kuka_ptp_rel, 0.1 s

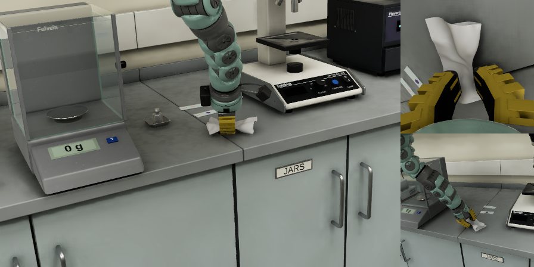R joints 55 -15 2 22 45 -7 -153, 310 -25 31, 43 -22 -87, -77 41 -49, 18. Torso joints 939. Camera -857 555 496, 86 -37 -35, -42 -91 -6

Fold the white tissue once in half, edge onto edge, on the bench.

PTP_REL {A1 4.56, A2 -0.56, A3 1.23, A4 1.14, A5 -3.22, A6 -1.58, A7 2.16}
GRIP(16.6)
